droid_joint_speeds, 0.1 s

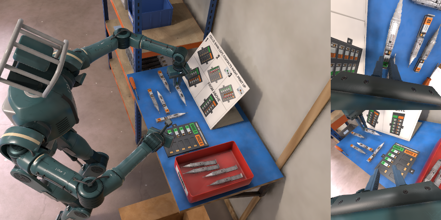R joints 93 23 -97 86 -72 37 -21, 538 72 139, 19 73 -66, 97 -26 0, 36. L joints 86 58 -88 68 89 -88 -51, 529 448 66, 0 0 -100, -88 -48 0, 16. Torso joints 369. Base. Camera 614 -767 1378, -7 61 -79, 98 18 6

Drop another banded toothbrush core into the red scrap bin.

[-0.03, -0.04, 0.02, -0.08, 0.02, 0.02, -0.05, 0.68, 0.00, -0.28, 0.06, 0.23, -0.06, -0.09, 0.03, 1.00, 0.000, 0.000, 0.000, 0.00]
